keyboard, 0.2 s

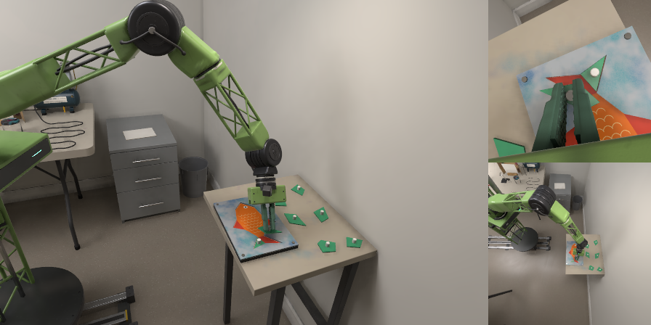R 115 648 726, 12 83 -55, -98 0 -22, 10. Base. Camera 695, 3 49 87, 100 -6 0

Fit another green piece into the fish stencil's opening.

> a1 f2 s9 e5 x10
